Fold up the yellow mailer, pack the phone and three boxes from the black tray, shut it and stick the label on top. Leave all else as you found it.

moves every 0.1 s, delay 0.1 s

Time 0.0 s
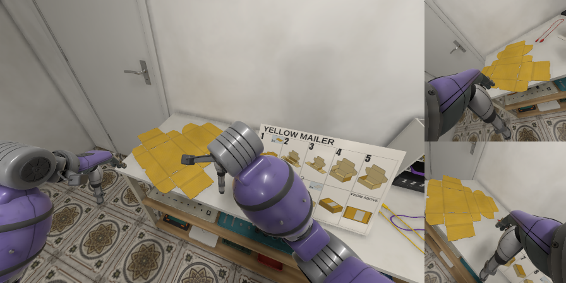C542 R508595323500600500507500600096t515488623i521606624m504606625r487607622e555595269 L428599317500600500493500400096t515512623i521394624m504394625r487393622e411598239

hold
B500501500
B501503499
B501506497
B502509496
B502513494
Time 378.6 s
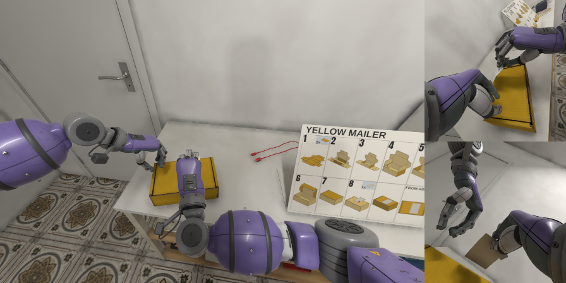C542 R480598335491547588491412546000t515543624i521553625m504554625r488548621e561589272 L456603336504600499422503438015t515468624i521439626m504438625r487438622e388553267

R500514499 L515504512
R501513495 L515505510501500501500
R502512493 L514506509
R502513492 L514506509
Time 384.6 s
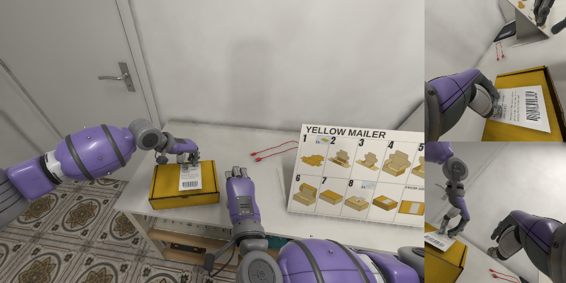C542 R513599316496562578497421562019t515529625i521564626m503564625r488565621e591585259 L479616347502600501422502438015t514468624i521438625m504438625r487438622e405563282

R500501501
hold
Lt498501500
hold
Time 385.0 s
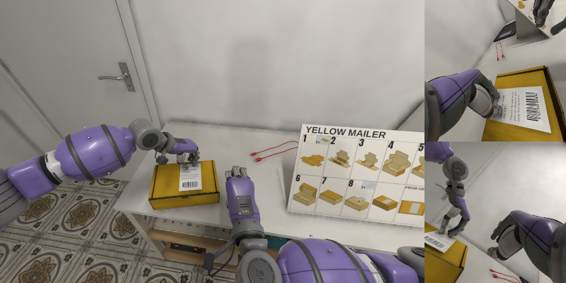C542 R513599316496562579497421562019t515529625i521564626m503564625r488565621e591585259 L479616347502600501422502438014t514468624i521439625m504438625r487438622e405563282

Lt498502500i500499500
L501505497
L506505492502502501500
L510505487
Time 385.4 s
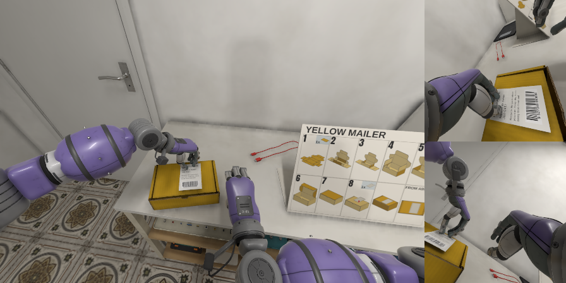C542 R513599316496562578497421562019t515529625i521564626m503564625r488565621e591585259 L479616347501600502422502438015t513468624i521439625m504438625r487438622e405563281

L510505483502502500500t503501501
L508505481t505501501
L504505481t506502501
L503505480t507503501
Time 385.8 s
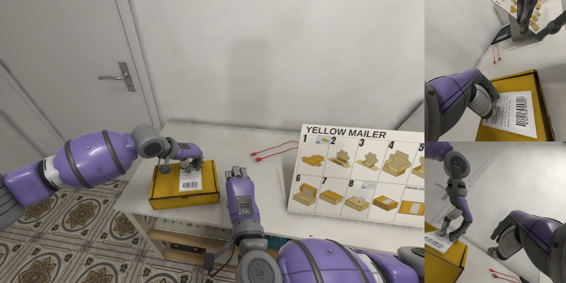C542 R513599316496562578497421562019t515529625i521564626m503564625r488565621e591585259 L483617340501600506420504440014t509467623i521438625m504438625r487438622e403564279

L502505480t508504501
L502505480t507504501
L501505480
L501505480t502503501i500501500
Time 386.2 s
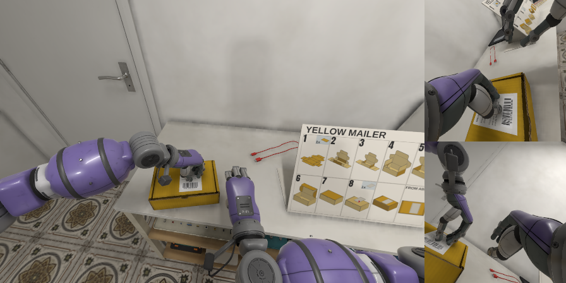C542 R513599316496562578497421562019t515529625i521564626m503564625r488565621e591585259 L484617333501600505420504440014t515467624i521438625m504438625r487438622e402565277

L501504481t500496500i500504499m500501500
L499504484t500490497i500507498m500503499
L494504490t501488496i500508497m500504498
L489503495t501495498i500503499m500503499
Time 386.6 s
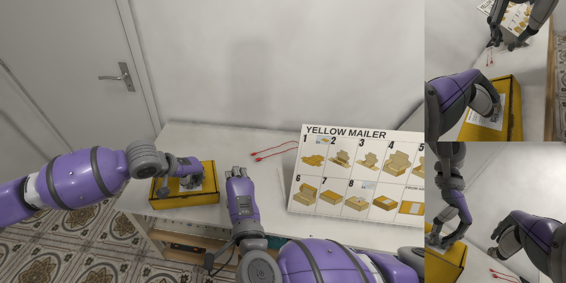C542 R513599316496562578497421562019t515529625i521564626m503564625r488565621e591585259 L485617325501600505420504440004t515460622i521443624m504440624r487438622e398566273

L486501497t499510503i500493502m500498501
L486501500i500491503m500496502
L487502504i500492502m500497501
L490503511t499506502i500495502
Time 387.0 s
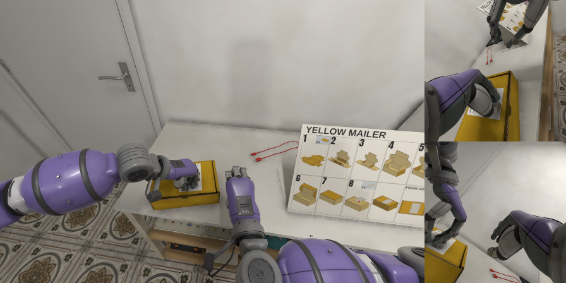C542 R513599316496562579497421562019t515529625i521564626m503564625r488565621e591585259 L480617325501600505420504440011t516464623i521439625m504439625r487438622e395564270

L492503519e502495506
L495503523t498505501
L496503524i500498500
L496503522t496502500
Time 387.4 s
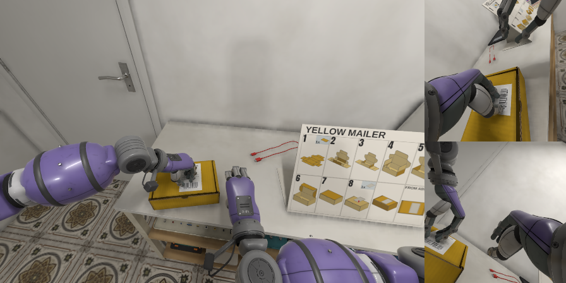C542 R513599316496562579497421562019t515529625i521564626m503564625r488565621e591585259 L478617332501600505420504440017t517469625i521436626m504438625r487438622e397562274

L496503523i500499499
L496499519i500501499
L495492514t495499500i500502499
L496483509t497499500i500502500
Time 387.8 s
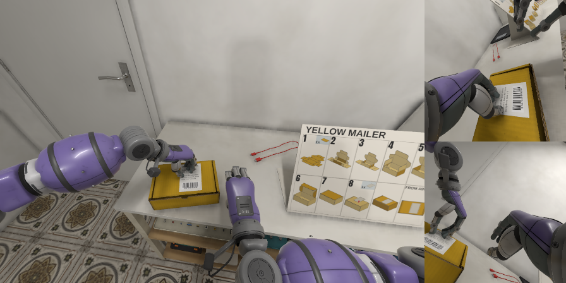C542 R513599316496562578497421562019t515529625i521564626m503564625r488565621e591585259 L476616340501600504420503440019t515470625i521436626m504438625r487438622e399562277

L496476505t501498500i500502500
L497480502
L499491500t502499500
hold
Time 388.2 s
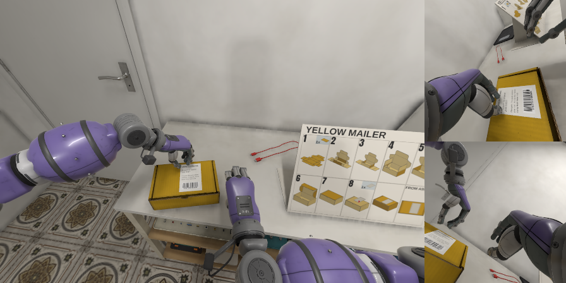C542 R513599316496562578497421562019t515529625i521564626m503564625r488565621e591585259 L475608342501600505420504440016t514469625i521438625m504438625r487438622e399559278

hold
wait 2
L499500501
hold
hold
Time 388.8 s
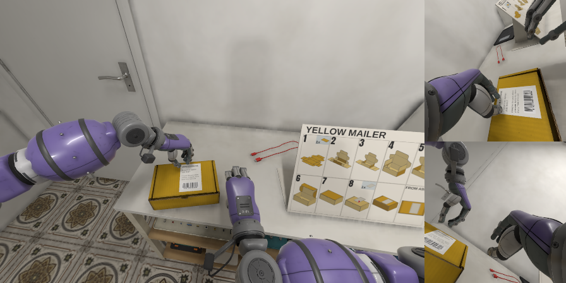C542 R513599316496562578497421562019t515529625i521564626m503564625r488565621e591585259 L474608343501600505420504440016t514469625i521438625m504438625r487438622e399559277

hold
R514495500499501500500t500496500i500505500m501505500r500504500 L484489493t501505500i500495500m500494500r500494500
R529491499498503500500t500490500i500511500m501510500r500510500 L468478487t501511500i500489500m500489500r500489500
R535488498497503500500t500485500i500515500m500515500r500513501e527480489 L462473483t500516500i500484500m500484500r500486500
R534489498497503500500t500483500i500517500m500517500r500517500e527478489 L463476482499500499500t500518500i500482500m500483500r500484500
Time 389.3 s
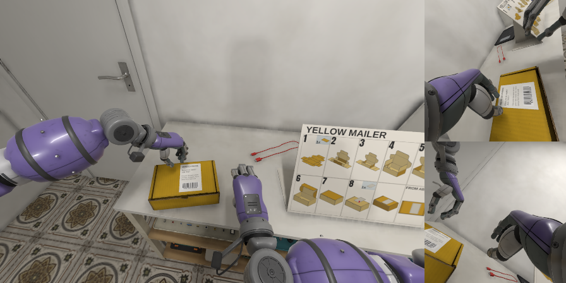C542 R521596316498564577499423564033t515523625i521571626m504571625r488571621e600580256 L466602339501600505420504440030t515476625i521431625m504430625r487430622e390553270

R534488499497503500500t500482500i500517500m500518500r500516500e526478487 L463481480498498497500t500518500i500482500m500482500r500482500
R532489499497503500500t500482500i500517500m500518500r500518500e524479486 L462486477498497495500t500518500i500483500m500483500r500482500
R519493498498502500500t500486499i500513499r500514500e514486491 L462490474497496494500t500514499i500486500m500486500r500485499
R507497499 L461492473497495493500
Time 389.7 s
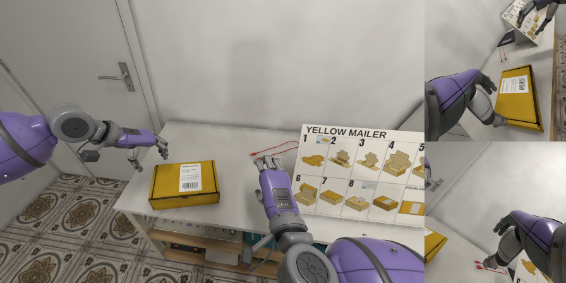C542 R535591315501567574501426567077t515501625i521593626m504593626r487593622e609571250 L450594330506600504422507437075t515498625i521408626m504408625r487408622e380544254

Rm500503500 L460493472496495492500
Rt500499500 L460493472496495493500t500502500r500499500
L460491473497494493500
L463491475497495493500
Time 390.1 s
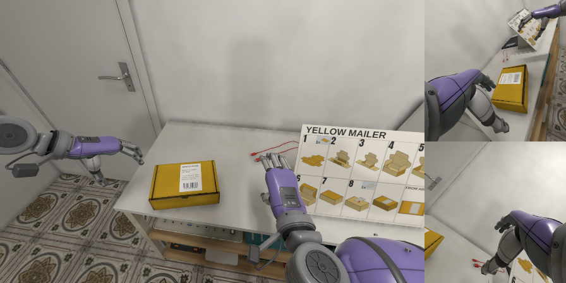C542 R535591315501567574501426567087t515496624i521598625m504598626r487598622e609571250 L433591317516599500429512431087t515504624i521402625m504403625r487402621e374530235

L477494485498497495500
L492498495
hold
hold
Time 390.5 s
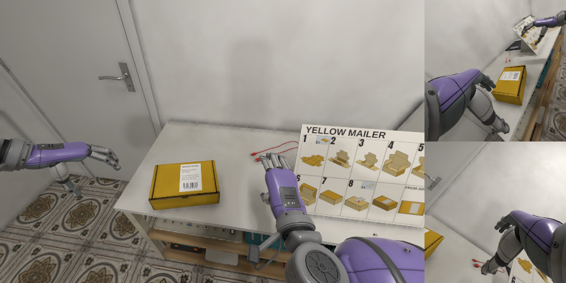C542 R535592315501567574501426567087t515496624i521598625m504598626r487598622e609571250 L425588312522598499432515428087t515504624i521402625m504403625r487402621e374526230

hold
hold
hold
R501499499
hold
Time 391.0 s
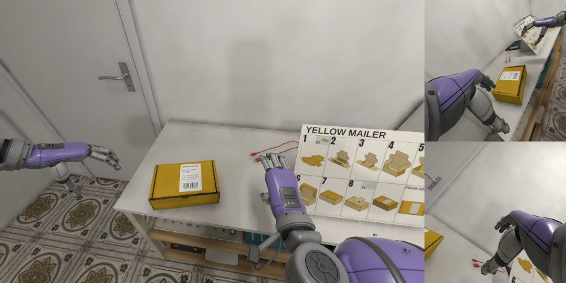C542 R535591315501567574501426567087t515496624i521598625m504598626r487598622e609571250 L425588312522598499432514428087t515504624i521402625m504403625r487402621e374526230

hold
hold
hold
hold
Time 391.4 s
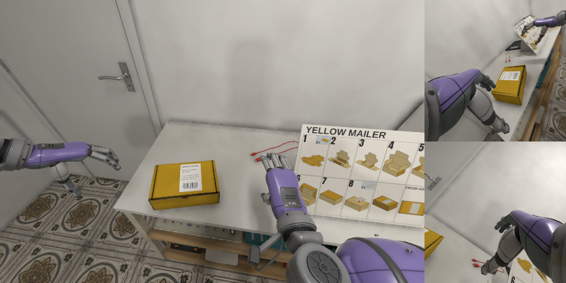C542 R536591315502567574501426567087t515496624i521598625m504598626r487598622e609571250 L425588312522598499432514428087t515504624i521402625m504403625r487402621e374526230

hold
hold
hold
hold
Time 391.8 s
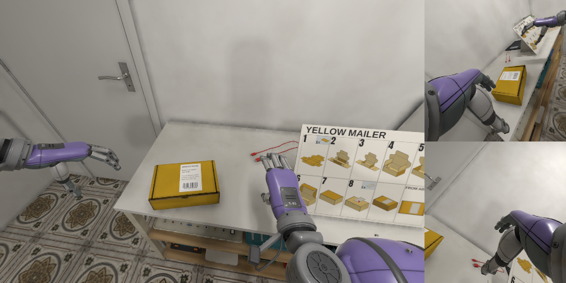C542 R536591315502567574501426567087t515496624i521598625m504598626r487598622e609571250 L425588312522598499432514428087t515504624i521402625m504403625r487402621e374526230

done
